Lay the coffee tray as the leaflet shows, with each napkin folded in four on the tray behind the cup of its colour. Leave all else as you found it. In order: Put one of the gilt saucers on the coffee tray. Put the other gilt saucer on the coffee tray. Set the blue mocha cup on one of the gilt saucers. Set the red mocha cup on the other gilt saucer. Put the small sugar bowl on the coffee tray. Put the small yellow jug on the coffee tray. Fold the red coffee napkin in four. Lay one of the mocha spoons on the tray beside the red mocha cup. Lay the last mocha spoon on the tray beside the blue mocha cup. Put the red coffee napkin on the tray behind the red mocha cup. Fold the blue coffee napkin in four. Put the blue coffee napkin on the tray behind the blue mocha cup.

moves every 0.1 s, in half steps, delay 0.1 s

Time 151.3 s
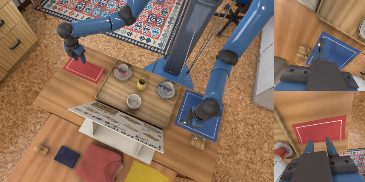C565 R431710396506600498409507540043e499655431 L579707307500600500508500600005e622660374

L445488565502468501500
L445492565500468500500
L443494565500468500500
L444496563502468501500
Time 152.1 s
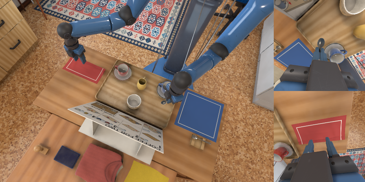C565 R431710395506600498409507540043e499655431 L554705336501600500459500591005e615662385

L446496561502468501500
L446496561499468502500
L444496561499466502500
L444496561502466501500
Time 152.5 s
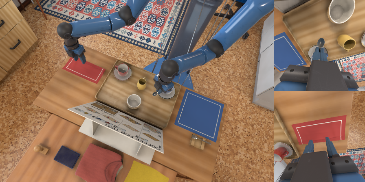C565 R431710396506600498409507540043e499655431 L542704349500600500438500578005e610661389

L444496561502468501500
L444498563500468500500
L439502563500470500500
L438504561500470500500
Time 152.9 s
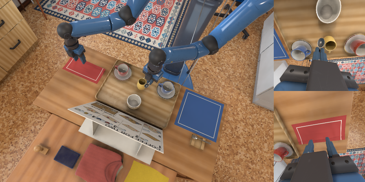C565 R431710395506600498409507540043e499655431 L529704363501600500421500561005e602658392

L435508557501472503500
L434514555501476503500
L438530548500480500500
L448544539500484500500
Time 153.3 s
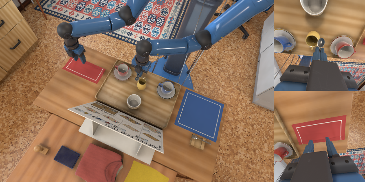C565 R431710396506600498409507540043e499655431 L515708376501600501410501544005e592652395

L471554521
L492558506
L502554501
L503540499
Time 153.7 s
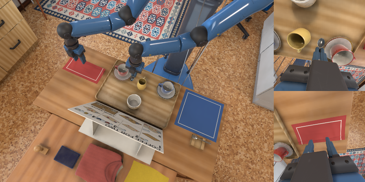C565 R431710396506600498409507540043e499655431 L511721379501600501409500541005e588650396

L503526499499500502500
L500516500
L502508501
hold
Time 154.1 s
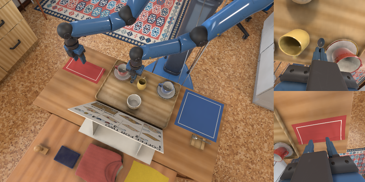C565 R431710396506600498409507540043e499655431 L511725379500600500409500541005e588649396

hold
hold
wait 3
L500502500
L500506500
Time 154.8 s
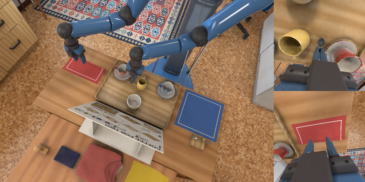C565 R431710396506600498409507540043e499655431 L512725378500600500409500541005e588649396

L500508500
L502508501
L502508501
L502508501
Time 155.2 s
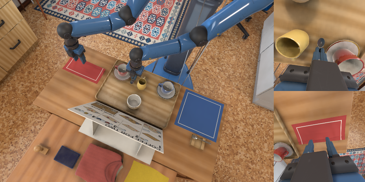C565 R431710396506600498409507540043e499655431 L512727378500600501409500541005e587649396

L500506500
L500504500
L500502500
L500502500
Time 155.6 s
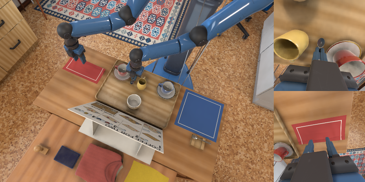C565 R431710396506600498409507540043e499655431 L512728378500600500409500541005e587649396

L502502501
hold
L500502500
hold
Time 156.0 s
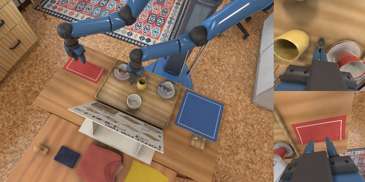C565 R431710396506600498409507540043e499655431 L512729378500600500409500541005e587649396

hold
hold
L502500501500500500515
L502500501500500500506
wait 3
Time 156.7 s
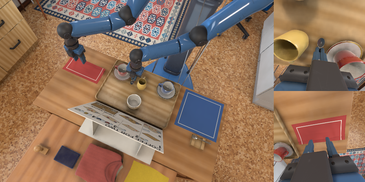C565 R431710396506600498409507540043e499655431 L512729378500600501409500541011e587649396

hold
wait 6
L500490500
L500476500
L500460500
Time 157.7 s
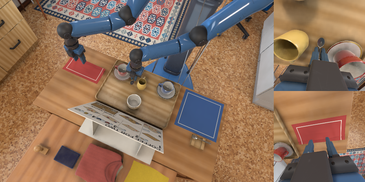C565 R431710396506600498409507540043e499655431 L512727378500600500409500541011e587649396

L500448500500500500503
L500432500
L506422496500500500505
L524430481500506500500
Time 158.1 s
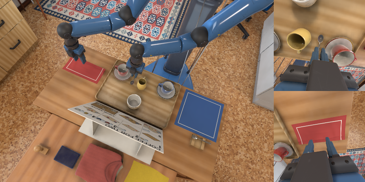C565 R431710396506600498409507540043e499655431 L512714378500600500409499541016e590651396

L545448463501514498500
L561468449501518498500
L568484441500520500500
L571494438501524498500
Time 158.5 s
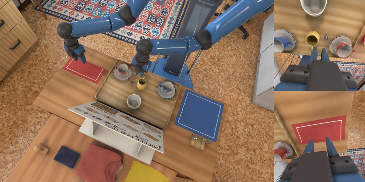C565 R431710396506600498409507540043e499655431 L522704370499600501414499551016e599657393

L570496436501528498500
L565498436500530500500
L560502439498530499500
L557504442499530497500
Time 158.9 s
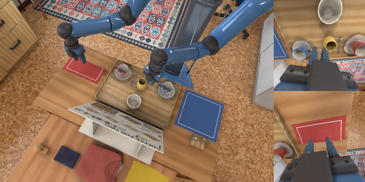C565 R431710396506600498409507540043e499655431 L537703355499600501427499568016e608661390

L557506442501532498500
L557506442500532500500
L557504442498532499500
L555502441498532499500
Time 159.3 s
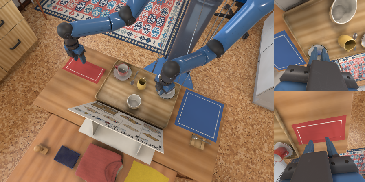C565 R431710396506600498409507540043e499655431 L549704342500600501445499584016e614662387

L554504443500532500500
L556506444500532500500
L557506442498530499500
L557504442498530499500
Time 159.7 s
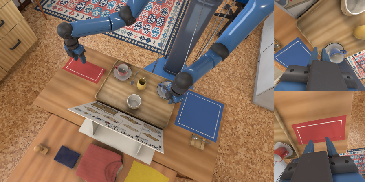C565 R431710396506600498409507540043e499655431 L562706329500600501468499595016e618663383

L555504441500532500500
L555504441500532500500
L556504444498532499500
L556506444498532499500
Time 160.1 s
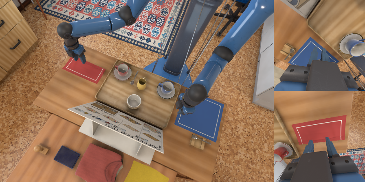C565 R431710396506600498409507540043e499655431 L574707316500600501491499600016e622662378

L555506441499532497500
L556510439498532499500
L558516440500530500500
L559522436500530500500
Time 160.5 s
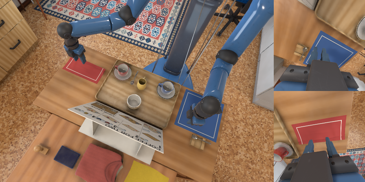C565 R431710396506600498409507540043e499655431 L587709303500600500516499599016e625660371

L557528435498528499500
L552532444498524499500
L544532454500520500500
L532530463498514499500
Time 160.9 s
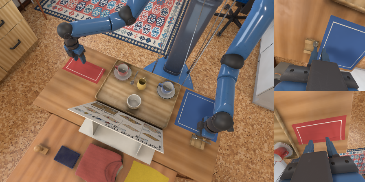C565 R431710395506600498409507540043e499655431 L598716289500600501535499594016e627656363

L522526474498510499500
L511522487
L502516494
L499510502
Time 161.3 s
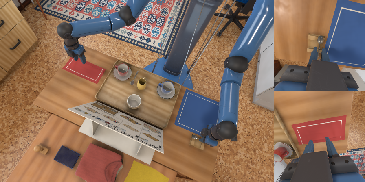C565 R431710395506600498409507540043e499655431 L602721284501600500541499591016e627654360

hold
hold
hold
L500502500
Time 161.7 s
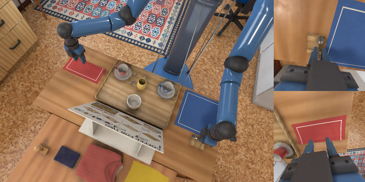C565 R431710396506600498409507540043e499655431 L602722285501600500541500591016e627654360

L500506500
L500510500
L502510501
L502510501
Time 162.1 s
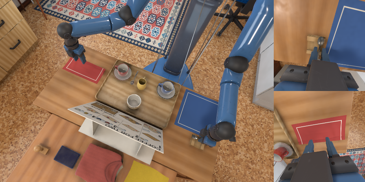C565 R431710395506600498409507540043e499655431 L602724285501600500541500591016e627654360

L500510500
L500510500
L499508502
L499506502
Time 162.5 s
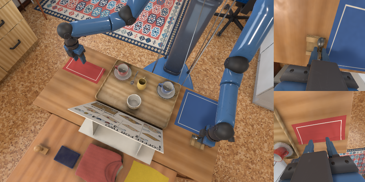C565 R431710395506600498409507540043e499655431 L602726285501600500541500591016e627654359

L500506500
L500504500
L502502501
hold
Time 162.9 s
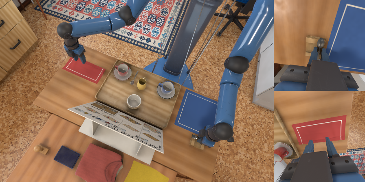C565 R431710395506600498409507540043e499655431 L602728285501600500541500591016e627654359

L500500500
hold
hold
L500500500500500500492
L500500500500500500484
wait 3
